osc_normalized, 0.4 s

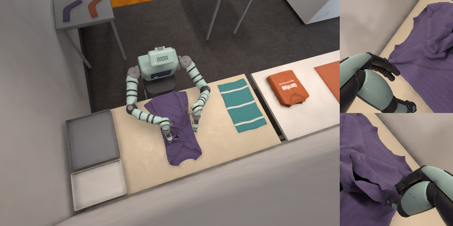R 698 -88 71, 1 0 -100, 100 2 1, 0, tips 14 37 102, 17 50 105, 3 50 105. L 667 132 118, 0 0 -100, -98 18 0, 52, tips 13 -7 105, 18 -71 105, 3 -71 105. Base. Camera 937 -197 1430, -32 12 -94, 29 96 3

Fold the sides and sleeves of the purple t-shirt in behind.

[0.093, -0.063, 0.198, 0.008, -0.050, 0.100, 1.00, 0.000, 0.000, 0.000, 0.000, 0.000, 0.000, 0.000, 0.000, 0.000, 0.033, -0.096, -0.052, 0.001, 0.004, -0.073, -0.28, 0.000, 0.000, 0.000, 0.000, 0.000, 0.000, 0.000, 0.000, 0.000, 0.000, 0.000, 0.000]
